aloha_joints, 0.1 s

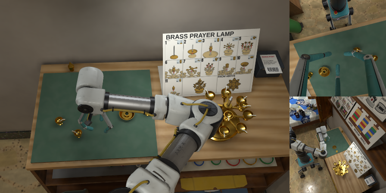R joints 76 45 -81 130 80 -96 38, 454 -114 115, 0 0 -100, 69 72 0, 49, tips 0 -31 200, 27 16 200, -26 15 200. Torso joints 366. Base. Camera -124 -221 1183, 55 -6 -83, -7 -100 3
[1.321, 0.779, -1.409, 2.265, 1.393, -1.677, 0.656, 0.28, 0.000, -0.031, 0.200, 0.027, 0.016, 0.200, -0.026, 0.015, 0.200, 0.366, 0.000, 0.000, 0.000]

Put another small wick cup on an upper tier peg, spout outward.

[1.297, 0.604, -1.446, 2.162, 1.328, -1.669, 0.719, 0.28, 0.000, -0.031, 0.200, 0.027, 0.015, 0.200, -0.027, 0.015, 0.200, 0.366, 0.000, 0.000, 0.000]
